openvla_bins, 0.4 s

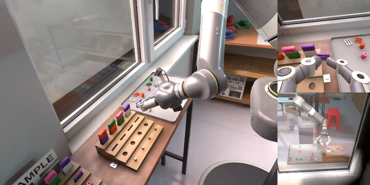R 21 40 737, -66 25 71, 59 -40 70, 8, tips 0 -17 176, 30 114 165, 0 15 178, -30 114 165. Camera 552, -8 -82 -56

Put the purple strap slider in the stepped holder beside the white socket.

121 154 119 156 104 125 0 128 128 128 128 128 128 128 128 128 128 128 128
